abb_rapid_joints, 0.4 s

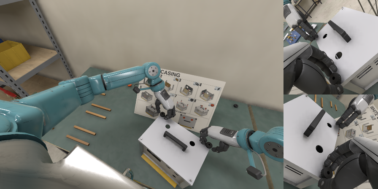R joints 42 44 -59 112 63 -60 -12, 395 -111 1005, 0 -1 -100, 39 92 -1, 27, tips 15 26 124, 24 68 125, 6 68 125. L joints 55 30 -60 81 90 -76 -65, 444 109 1006, 0 2 -100, 23 97 2, 28, tips 15 -25 124, 24 -68 125, 7 -68 125. Torso joints 459. Base. Head 28 48. Camera 97 37 1515, 59 32 -74, 47 -88 0
T_ROB_R: MoveAbsJ [42.2,43.7,-58.8,112.3,62.5,-59.9,-11.7], vmax, fine, tool0;
T_ROB_R: g_MoveTo 27.3;
T_ROB_R: Set_thumb [15.2,25.6,124.3];
T_ROB_R: Set_index [23.9,67.9,125.3];
T_ROB_R: Set_middle [6.5,67.9,124.9];
T_ROB_L: MoveAbsJ [54.7,30.4,-60.4,81.4,89.7,-75.8,-64.8], vmax, fine, tool0;
T_ROB_L: g_MoveTo 28.1;
T_ROB_L: Set_thumb [14.7,-24.7,124.3];
T_ROB_L: Set_index [23.8,-67.7,124.9];
T_ROB_L: Set_middle [6.7,-68.1,125.1];
Set_torso [459.5];
Set_base [0.0,0.0,0.0];
Set_head [28.2,47.6];

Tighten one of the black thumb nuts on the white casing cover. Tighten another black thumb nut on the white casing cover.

T_ROB_R: MoveAbsJ [51.6,37.5,-62.7,95.4,90.4,-72.1,-59.9], vmax, fine, tool0;
T_ROB_R: g_MoveTo 20.1;
T_ROB_R: Set_thumb [15.3,29.1,124.3];
T_ROB_R: Set_index [22.9,65.0,125.4];
T_ROB_R: Set_middle [6.5,66.6,124.9];
T_ROB_L: MoveAbsJ [46.0,38.3,-57.3,101.2,66.0,-60.5,-16.7], vmax, fine, tool0;
T_ROB_L: g_MoveTo 19.6;
T_ROB_L: Set_thumb [15.7,-27.3,124.4];
T_ROB_L: Set_index [23.8,-63.1,124.9];
T_ROB_L: Set_middle [6.7,-62.0,125.1];
Set_torso [458.4];
Set_base [0.0,0.2,0.0];
